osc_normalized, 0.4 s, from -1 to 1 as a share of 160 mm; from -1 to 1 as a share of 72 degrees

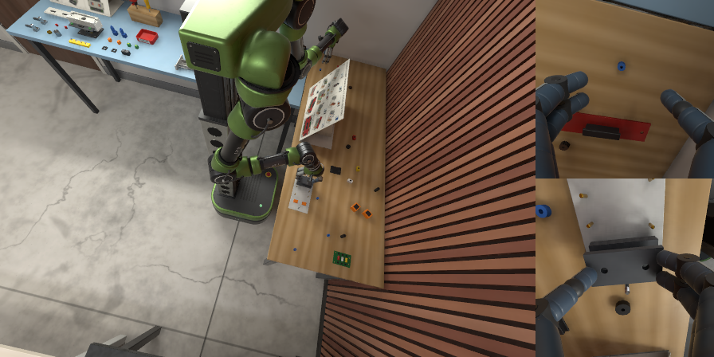R 338 -131 60, -1 1 -100, -100 6 1, 59, tips 0 -37 145, 12 39 147, -12 39 147. L 322 737 103, 0 0 -100, -11 99 0, 72, tips 0 45 145, 12 -44 147, -12 -44 147. Base. Camera 132 -630 1069, 1 41 -91, 97 21 11

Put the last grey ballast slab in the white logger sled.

[0.001, -0.005, -0.036, 0.007, 0.000, 0.000, 0.30, 0.000, 0.000, 0.000, 0.000, 0.000, 0.000, 0.000, 0.000, 0.000, 0.000, 0.000, 0.000, 0.000, 0.000, 0.000, -0.13, 0.000, 0.000, 0.000, 0.000, 0.000, 0.000, 0.000, 0.000, 0.000, 0.000, 0.000, 0.000]
